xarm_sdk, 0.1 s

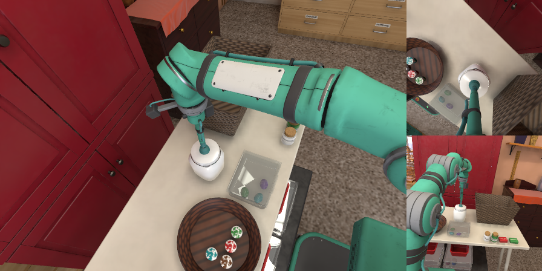R 162 658 122, 0 0 -100, 62 78 0, 40. Camera -109 444 714, 44 34 -83, 44 -89 -13
arm.set_servo_cartesian([161.8, 657.8, 122.2, -179.9, -0.1, 141.4])
arm.set_gripper_position(850)

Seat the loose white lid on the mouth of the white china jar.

arm.set_servo_cartesian([160.8, 653.6, 149.0, -181.9, -1.0, 141.4])
